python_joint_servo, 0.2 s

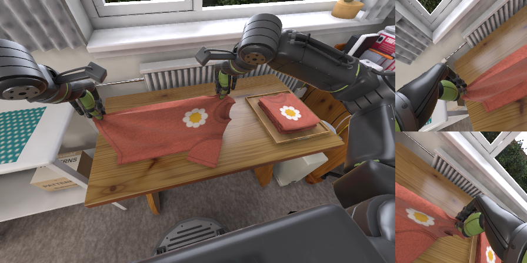R joints 86 52 -66 122 63 -94 65, 469 -190 200, 2 0 -100, 100 -2 2, 0, tips 15 32 124, 21 47 125, 5 48 126, -12 47 122, -28 49 109. L joints 108 53 -92 123 69 -82 72, 462 176 200, 2 1 -100, -100 1 -2, 0, tips 15 -39 125, 22 -52 126, 3 -48 125, -12 -47 122, -28 -49 109. Torso joints 286. Base. Head -14 52. Camera 95 -19 508, 60 -15 -78, -25 -97 0
right.servo_j([1.502, 0.906, -1.160, 2.129, 1.094, -1.641, 1.135])
right.gripper.move(0.000)
right.move_thumb(0.015, 0.032, 0.124)
right.move_index(0.021, 0.047, 0.125)
right.move_middle(0.005, 0.048, 0.126)
right.move_ring(-0.012, 0.047, 0.122)
right.move_little(-0.028, 0.049, 0.109)
left.servo_j([1.884, 0.921, -1.609, 2.151, 1.208, -1.425, 1.249])
left.gripper.move(0.000)
left.move_thumb(0.015, -0.039, 0.125)
left.move_index(0.022, -0.052, 0.126)
left.move_middle(0.003, -0.048, 0.125)
left.move_ring(-0.012, -0.047, 0.122)
left.move_little(-0.028, -0.049, 0.109)
torso.move(0.286)
base.move(0.000, 0.000, 0.000)
head.move(-0.248, 0.900)

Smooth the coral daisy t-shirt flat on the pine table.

right.servo_j([1.502, 0.905, -1.160, 2.128, 1.096, -1.641, 1.133])
right.move_thumb(0.020, 0.072, 0.102)
right.move_index(0.018, 0.025, 0.112)
right.move_middle(0.005, 0.035, 0.118)
left.servo_j([1.883, 0.920, -1.610, 2.149, 1.210, -1.425, 1.247])
left.move_thumb(0.021, -0.083, 0.099)
left.move_index(0.018, -0.024, 0.112)
left.move_middle(0.005, -0.036, 0.118)
left.move_little(-0.027, -0.049, 0.109)
